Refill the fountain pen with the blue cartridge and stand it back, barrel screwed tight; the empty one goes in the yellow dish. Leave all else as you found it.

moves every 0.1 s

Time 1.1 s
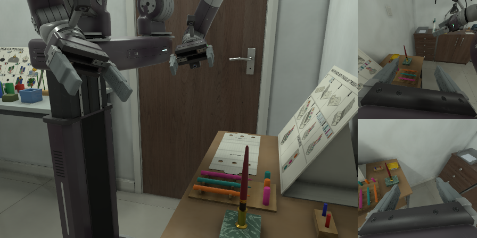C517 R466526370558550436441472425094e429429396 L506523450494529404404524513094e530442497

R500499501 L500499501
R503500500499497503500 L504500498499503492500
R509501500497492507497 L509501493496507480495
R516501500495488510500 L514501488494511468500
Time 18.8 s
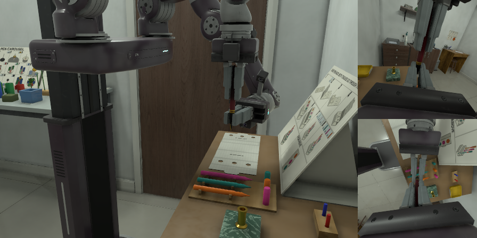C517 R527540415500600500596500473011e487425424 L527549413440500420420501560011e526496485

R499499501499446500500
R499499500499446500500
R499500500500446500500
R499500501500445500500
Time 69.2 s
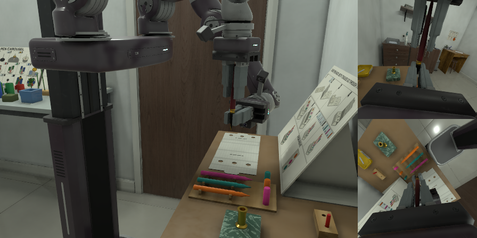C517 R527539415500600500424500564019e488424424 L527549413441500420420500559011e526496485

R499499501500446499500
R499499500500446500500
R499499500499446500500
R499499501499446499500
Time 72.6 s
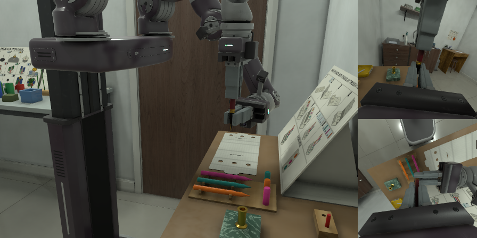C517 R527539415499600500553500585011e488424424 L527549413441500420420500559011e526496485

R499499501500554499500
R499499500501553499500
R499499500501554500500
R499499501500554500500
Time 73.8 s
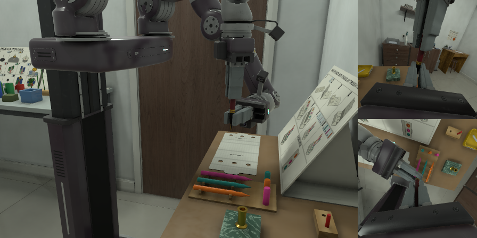C517 R527539415499600500509500400017e488424424 L527549413441500420420500559011e526496485

R499499500500510499500
hold
hold
hold
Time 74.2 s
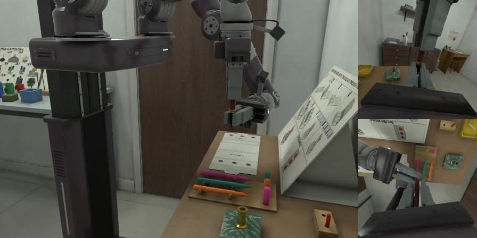C517 R527539414500600500500500400019e488423424 L527549413441500420420500559011e526496485

R500499501500477500500
R499499501499454500500
R499499501499446500500
R499499501500445500500
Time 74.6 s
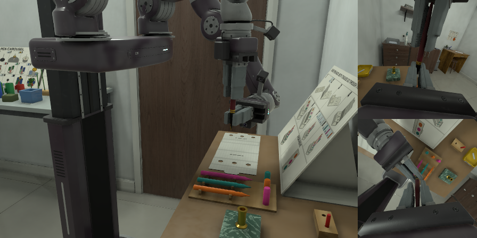C517 R527539415500600500553500415019e488423424 L527549413441500420420500559011e526496485

R499500501500446500500
R499500500500446499500
R499499500500446499500
R499499500499446500500
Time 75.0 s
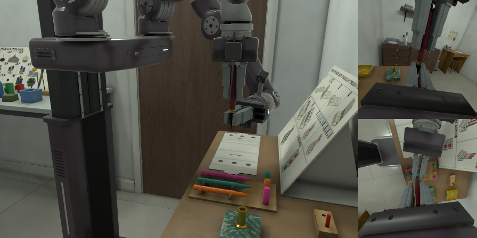C517 R527539414500600501599500483019e487424424 L527549413441500420420500559011e526496485

R499499501499447500500
R499499501500446500500
R499499501500446500500
R500499500499447500500
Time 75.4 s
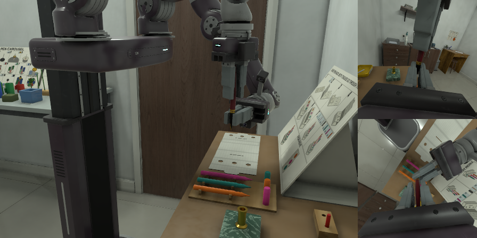C517 R527539415500600500579500562019e488424424 L527549413441500420420500559011e526496485

R499499500499447499500
R499499501500446500500
R499499501500446500500
R499499501499446500500
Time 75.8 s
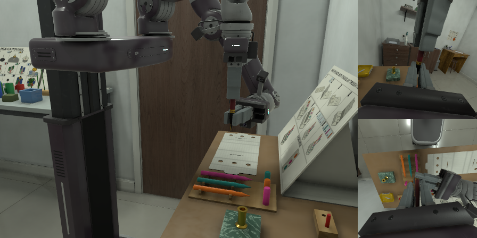C517 R527539415500600501507499600019e488424424 L527549413441500420420500559011e526496485

R499499500499447500500
R499499500500447500500
R499500501500446499500
R499500501499446499500
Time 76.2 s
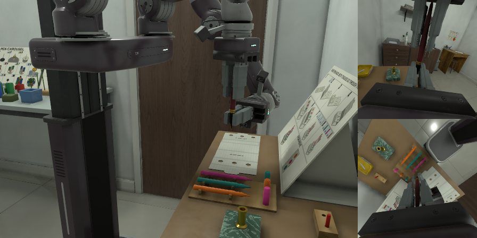C517 R527539415500600501431499572019e488424424 L527549413441500420420500559011e526496485

R499499500499446500500
R499499500499446500500
R499499501500446499500
R499499501500446499500
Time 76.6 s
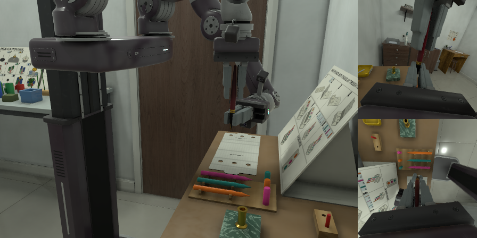C517 R527539415500600500400500497019e487424424 L527549413441500420420500559011e526496485

R499499500499446500500
R499499500499447500500
R499499501500446500500
R499499501500450499500
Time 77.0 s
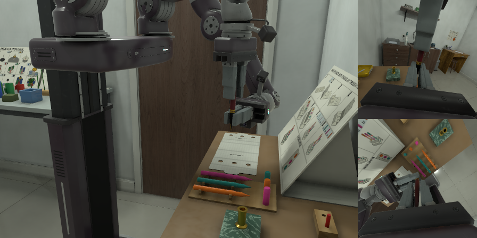C517 R527539414499600500435500424019e488424424 L527549413441500420420500559011e526496485

R499499501500469499500
hold
R499499500500499500500
R500499500500500500480
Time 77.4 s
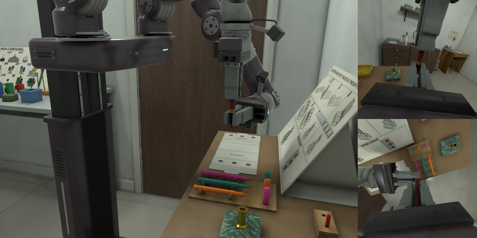C517 R527539414500600500459500409019e487424424 L527549413441500420420500559011e526496485

hold
R499500501
hold
hold
hold
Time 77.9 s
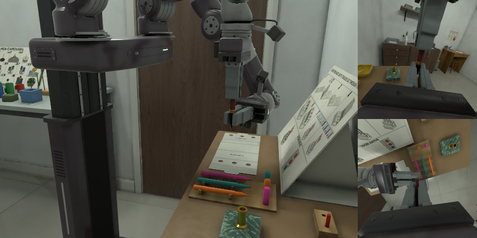C517 R527539414500600500459500409011e487424424 L527550413441500420420500559011e526496485

R499499501500524500500
R499499501500547500500
R499500501500553500500
R499500501501553500500
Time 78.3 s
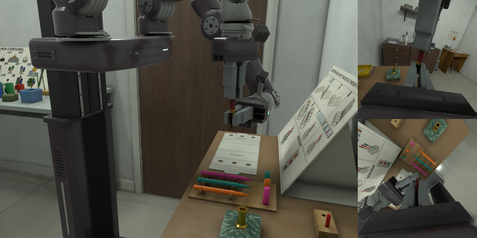C517 R527539415500600500411500454011e488424424 L527550413441500420420500559011e526496485

R499499501501554500500
R499499500500554500500
R499500501501554500500
R499500501501553500500
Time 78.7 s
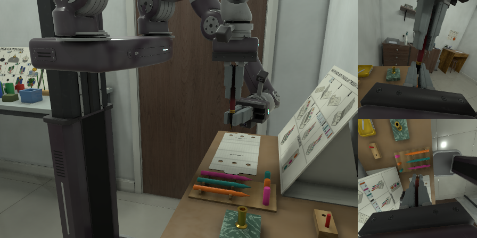C517 R527539415500600500407500536011e488424424 L527550413441500420420500559011e526496485

R499500501500554500500
R499499501500554500500
R499499501501553500500
R499500500501553500500
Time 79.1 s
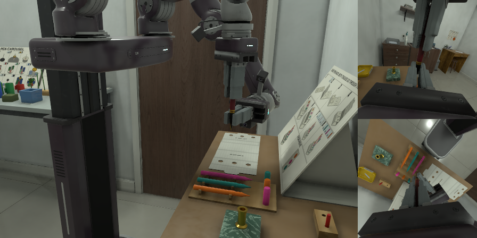C517 R527539415500600500463500593011e488424424 L527549413441500420420501559011e526496485

R500500500500553500500
R500499501500554500500
R499500501500554499500
R499500501500554499500
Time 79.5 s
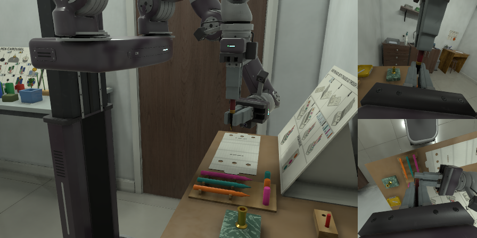C517 R527540415500600500545500590011e488424424 L527550413441500420420500559011e526496485

R499499500501554500500
R499499500501554500500
R499500501500553500500
R499500501500554500500
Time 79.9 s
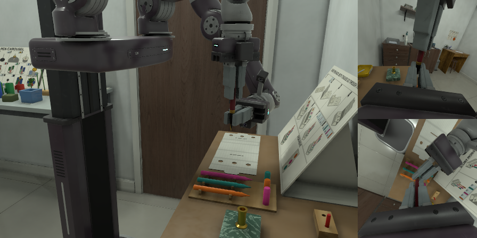C517 R527540414499600500596501527011e488424424 L527550413441500420420500559011e526496485

R499499501500554500500
R499499501500554500500
R499500501500554499500
R499500500500553499500
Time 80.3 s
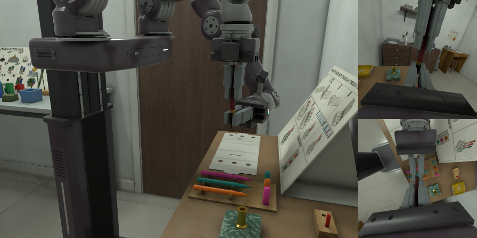C517 R527540415500600500584500446011e488424424 L527550413441500420420500559011e526496485

R499499500500553500500
R499499500500554500500
R499500501500554500500
R499500501500550500515
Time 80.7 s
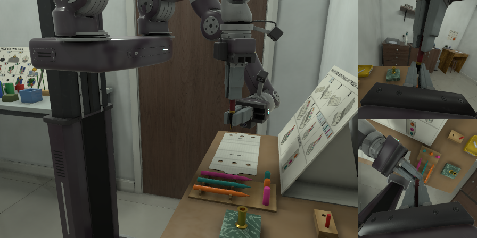C517 R527540415499600500517500402016e488424424 L527549413441500420420500559011e526496485

R500499501500531500509
hold
R499499500500501499500
hold
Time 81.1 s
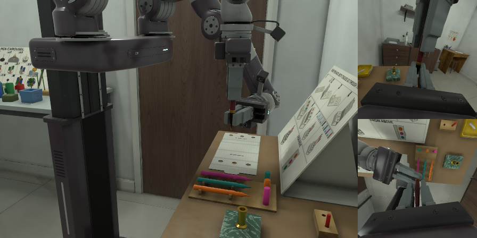C517 R527540414500600501499501400020e488424424 L527549413441500420420500559011e526496485

hold
hold
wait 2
R499499501499478500500
R499499501499457500500
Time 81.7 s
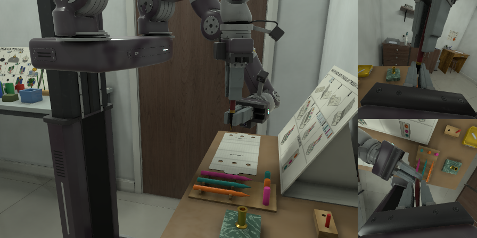C517 R527540415500600500523500403020e488424424 L527549413441500420420500559011e526496485

R499499501500451500500
R499500501500450500500
R499500500500450500500
R499499500500450500500
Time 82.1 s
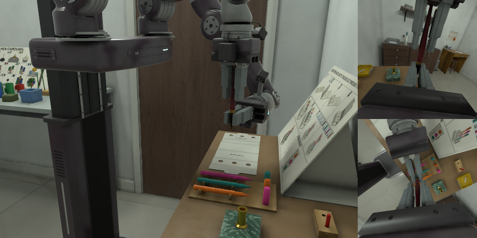C517 R527540414499600500585501447020e488424424 L527549413441500420420500559011e526496485

R499499500500450499500
R499499501499451499500
R499499501499451500500
R500499501500451500500
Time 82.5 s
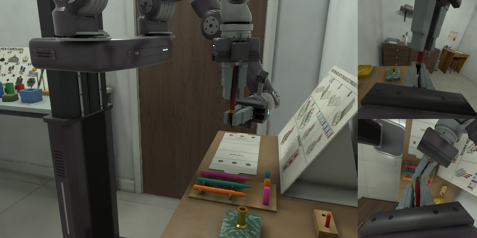C517 R527540415500600500598500520020e488424424 L527549413441500420420500559011e526496485

R500499500500450500500
R499499500499450500500
R499499501499450500500
R499499501500451500500
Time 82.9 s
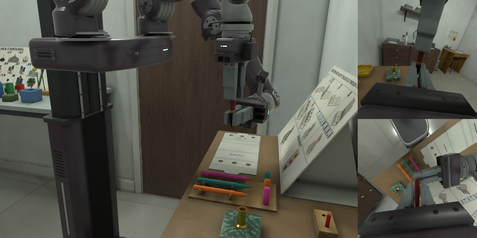C517 R527540415500600500556500583020e488424424 L527549413441500420420500559011e526496485

R499499501500450500500
R499499500500450500500
R499499500500450500500
R499500501499450499500
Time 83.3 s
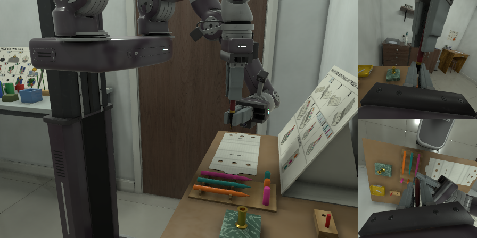C517 R527540414500600500482500598020e488424423 L527549413441500420420500559011e526496485

R499500501499450499500
R499499501500450500500
R499499500500451500500
R499499500499454500500
